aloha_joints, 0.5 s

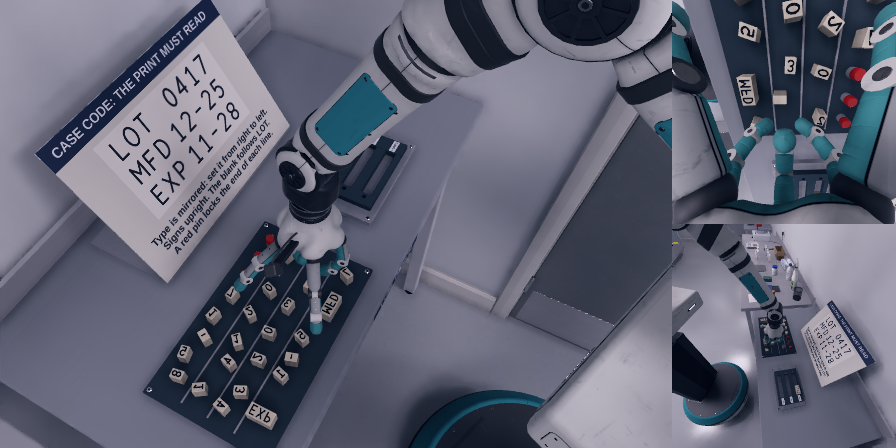R joints -20 47 103 9 30 47, 545 196 66, -3 7 -100, 81 -58 -6, 92, tips 0 -119 127, 112 -36 129, 13 18 147, 13 -17 94, -21 -7 146. Torso joints 855. Base. Camera 194 454 849, 41 -37 -83, -66 -75 0
[-0.344, 0.818, 1.799, 0.157, 0.527, 0.827, 0.58, 0.000, -0.119, 0.127, 0.112, -0.036, 0.129, 0.013, 0.018, 0.147, 0.013, -0.017, 0.094, -0.021, -0.007, 0.146, 0.855, 0.000, 0.000, 0.000]

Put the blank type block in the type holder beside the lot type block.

[-0.377, 0.842, 1.807, 0.178, 0.497, 0.836, 0.58, 0.000, -0.119, 0.127, 0.112, -0.037, 0.129, 0.013, 0.018, 0.147, 0.013, -0.017, 0.094, -0.021, -0.008, 0.146, 0.855, 0.000, 0.000, 0.000]
